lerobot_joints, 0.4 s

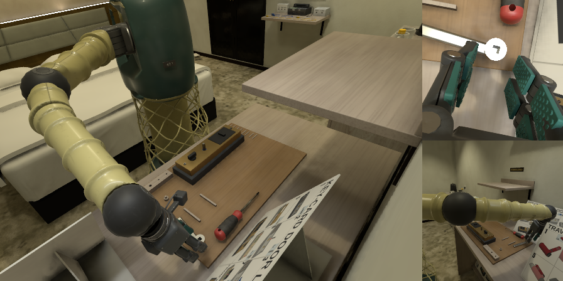R joints 93 28 71 50 -54 -78 -89, 980 -225 74, -9 37 -93, 97 25 0, 44. Torso joints 606. Base. Camera 1304 -264 620, -74 29 -61, 42 90 -9
{"j1.pos": 93.5, "j2.pos": 28.2, "j3.pos": 71.5, "j4.pos": 49.8, "j5.pos": -54.0, "j6.pos": -77.9, "j7.pos": -89.1, "grip.pos": 39, "t1.pos": 606.4, "forward.pos": 0.0, "left.pos": 0.0, "turn_left.pos": 0.0}

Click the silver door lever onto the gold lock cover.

{"j1.pos": 93.2, "j2.pos": 28.0, "j3.pos": 71.4, "j4.pos": 49.9, "j5.pos": -54.1, "j6.pos": -77.6, "j7.pos": -90.1, "grip.pos": 39, "t1.pos": 606.0, "forward.pos": 0.2, "left.pos": 0.0, "turn_left.pos": 0.0}
